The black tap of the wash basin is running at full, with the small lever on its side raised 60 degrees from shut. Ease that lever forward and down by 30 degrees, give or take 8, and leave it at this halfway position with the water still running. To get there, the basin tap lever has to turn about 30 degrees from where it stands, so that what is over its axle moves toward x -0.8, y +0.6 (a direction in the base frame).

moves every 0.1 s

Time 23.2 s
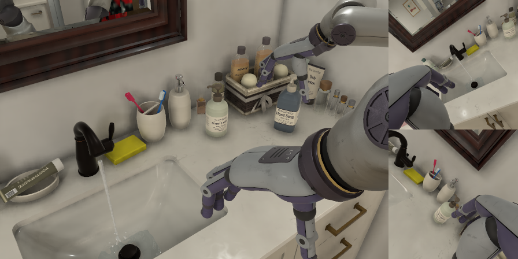C536 R562618447501600493427505568106t516488636i528615637m505616638r482616634 L527592327499600499572501430106t517512636i528385637m506384638r482384634

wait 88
Rr500495500
Rr501488502
Rr501485502
Rr501485502
Rr501485501
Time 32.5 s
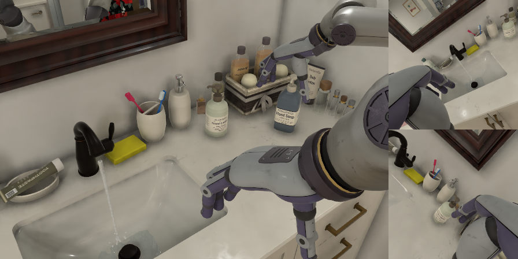C536 R562618447501600493427505568106t516488636i528615637m506616638r484600636 L527592327499600499572501430106t517512636i528385637m505384638r482384634

Rr501485500
Rr501485499
Rr501485498
Rr501486497
Rr501486496
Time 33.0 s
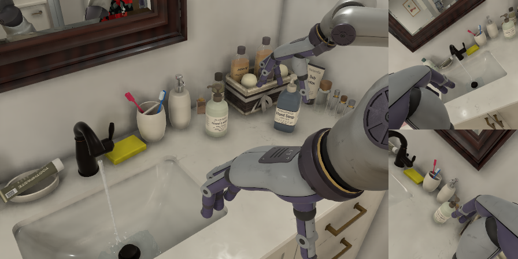C536 R562618447501600493427505568106t516488636i528615637m506616638r486576634 L527592327499600499572501430106t517512636i528385637m505384638r482384634

Rr501486496
Rr501487495
Rr501487494
R491499499501500500500r501487493
R478499497502501501500r501489494
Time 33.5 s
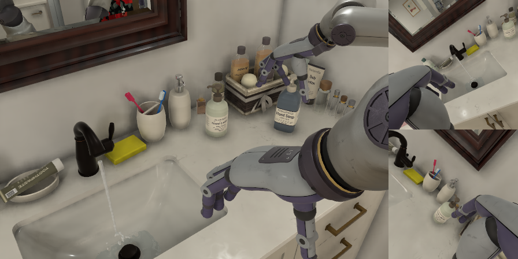C536 R561618447500600494427505568106t517488636i528615637m505616638r488555626 L527592327499600499572501430106t517512636i528385637m505384638r482384634

R463499495503501502500r501490495
R454500493503502502500r501491495
R449501492503502503500r501493496
R447501492504502504500
R446503491504502504500r500498499
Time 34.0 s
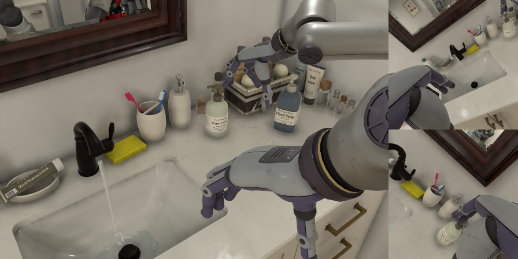C536 R536618443496600500429498571106t517487636i528615637m505616638r489542619 L527592327499600499572501430106t517512636i528385637m505384638r482384634

R447504490504502505500
R448505491504502506500
R447506493504502506500
R447509492503502506500
R446509491503502507500
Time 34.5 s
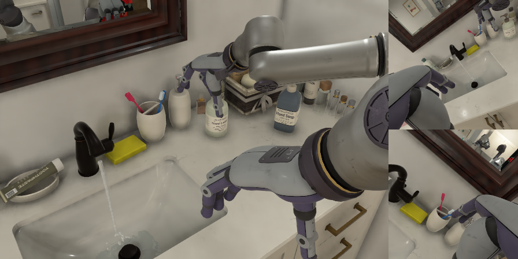C536 R507622438487599506433487573106t517488636i528615637m505616638r489541619 L527592327499600499572501430106t517512636i528385637m505384638r482384634

R446510491503503508500
R447512491503503508500
R449515494503503508500
R450517497502503508500
R453521499501503508500
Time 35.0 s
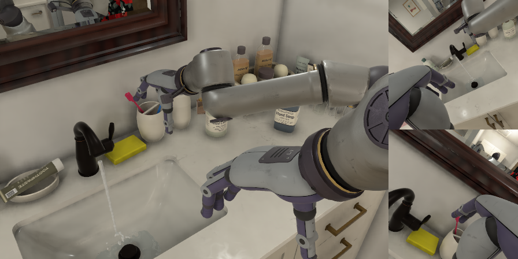C536 R478629434474596511440475576106t517488636i528615637m505616638r489541619 L527592327498600499572501430106t517512636i528385637m506384638r482384634

R457524501501503508500
R466526504501503507500
R474526505501503505500
R482522506501502503500
R488517506500501502500
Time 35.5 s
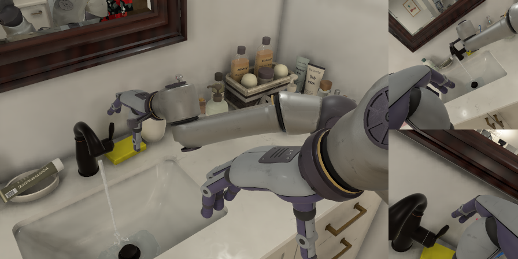C536 R460643436466593514447469579106t517488636i528615637m506616638r489541619 L527592327499600499572501430106t517512636i528385637m505384638r482384634

R494509504500501502500
hold
R500501500
hold
hold
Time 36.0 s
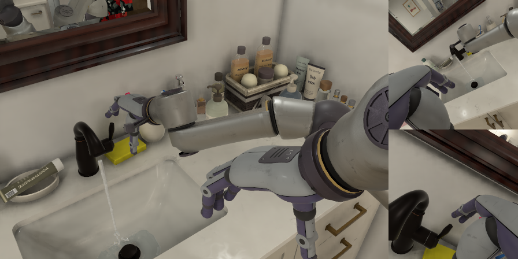C536 R459645437464592514448468579106t517488636i528615637m505616638r489541619 L527592327499600499572501430106t517512636i528385637m506384638r482384634

hold
hold
hold
hold
hold
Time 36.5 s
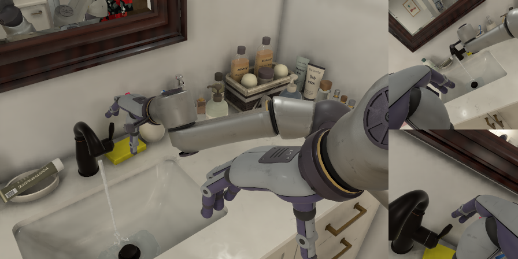C536 R459645437464592514448468579106t517488636i528615637m505616638r489541619 L527592327499600499572501430106t517512636i528385637m506384638r482384634

hold
R497504502
R495509503500501500500
R493513504
R493512505500501501500
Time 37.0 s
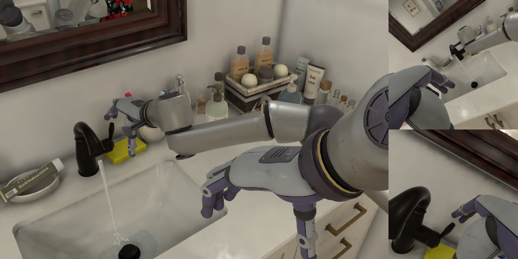C536 R457648438464592515449468580106t517488636i528615637m506616638r489541619 L527592327499600499572501430106t517512636i528385637m505384638r482384634

R493513505
R494510504500501500500
R497508500
R501505496500500499500
R504503495500499498500
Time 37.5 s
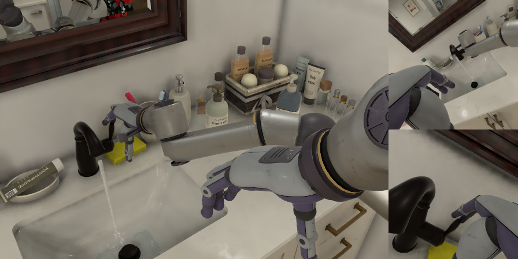C536 R455653438465593515450468580106t517488636i528615637m506616638r489541619 L527592327499600499572501430106t517512636i528385637m506384638r482384634

R506501494499498498500
R507501493499498498500
R507501493499499497500
R507502493499499497500
R507503493499498497500m500499500
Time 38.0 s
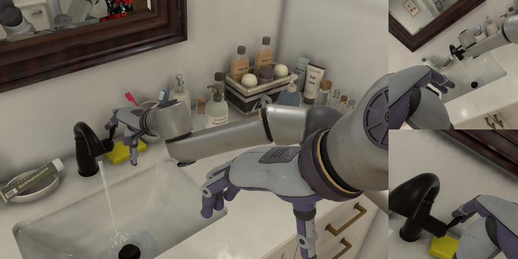C536 R458654435469594513446471579106t517488636i529616637m505617638r489541619 L527592327499600499572500430106t517512636i528385637m506384638r482384634

R507503493
R506504493499499498500
R505504495499499498500m500497501
R504504497499499498500
R503503498m500496501
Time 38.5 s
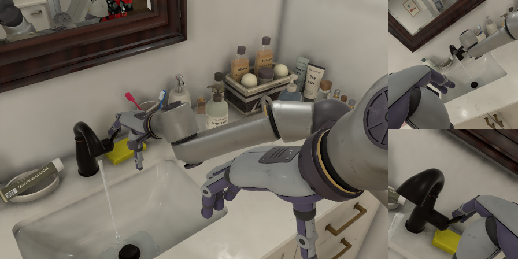C536 R461655432472595511442474577106t517488636i529616637m505618638r489541619 L527592327499600499572500430106t517512636i528385637m506384638r482384634

hold
hold
hold
hold
R500496502500501501500i500499500
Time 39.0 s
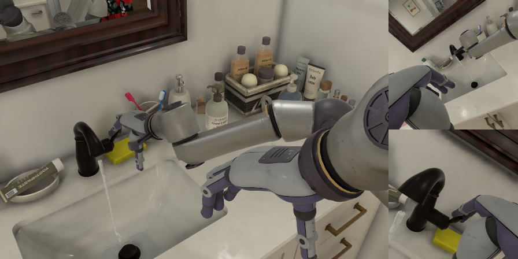C536 R462655431472595511442474577106t517488636i529616637m505618638r489541619 L527592327499600499572501430106t517512636i528385637m506384638r482384634

R501488503501501502500m500495500
R504478501501500503500m500497500
R509471497501499503500m500501500
R518469491501498501500
R528469485500497499500m500502500
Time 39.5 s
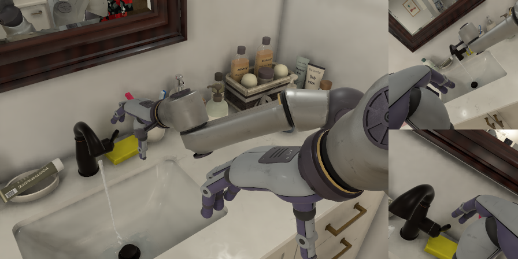C536 R466644431468594513442470576106t517488636i528615637m506615638r489541619 L527592327499600499572500430106t517512636i528385637m506384638r482384634

R535473481499497498500
R540478479499496497500
R543483476499496496500
R543487476498496496500
R540491478498496496500
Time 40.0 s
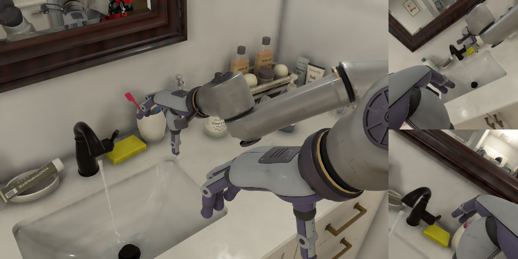C536 R487632419471595510436473572106t517488636i528615637m506616638r489541619 L527592327499600499571500430106t517512636i528385637m506384638r482384634

R537494480499496496500
R529496485499497497500
R520497490499498497500
R510499495
hold
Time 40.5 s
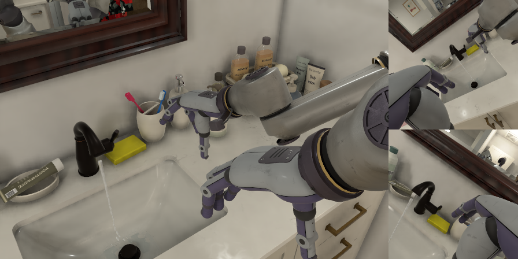C536 R501630412475597508432477569106t517488636i528615637m506616638r489541619 L527592327499600499572500430106t517512636i528385637m505384638r482384634

hold
R499500500500500500500
hold
hold
hold
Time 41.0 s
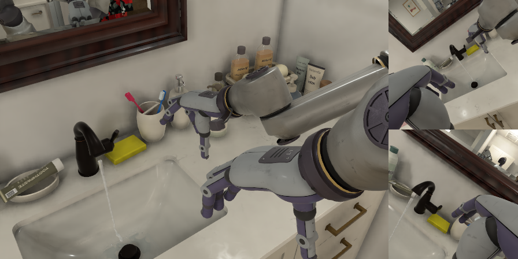C536 R501630412475597508432477569106t517488636i528615637m506616638r489541619 L527592327499600499572501430106t517512636i528385637m506384638r482384634

hold
hold
hold
hold
hold
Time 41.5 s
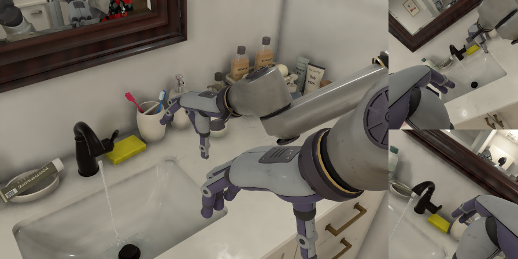C536 R501630412475597508432477569106t517488636i528615637m506616638r489541619 L527592327499600499572501430106t517512636i528385637m505384638r482384634

hold
hold
hold
hold
hold
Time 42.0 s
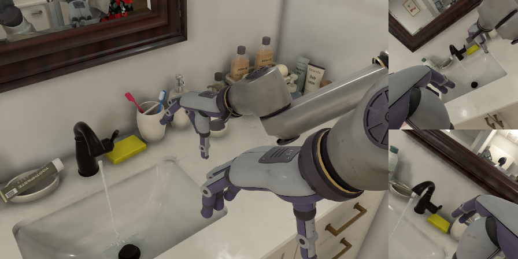C536 R501630412475597508432477569106t517488636i528615637m506616638r489541619 L527592327499600499572501430106t517512636i528385637m506384638r482384634

hold
hold
hold
hold
hold
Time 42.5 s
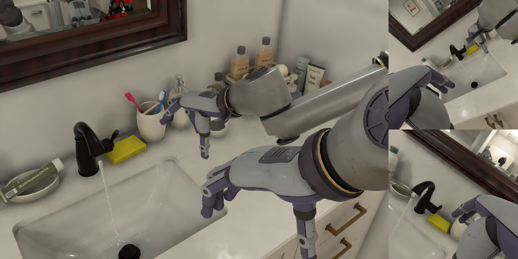C536 R501630412475597508432477569106t517488636i528615637m505616638r489541619 L527592327499600499572501430106t517512636i528385637m505384638r482384634

done
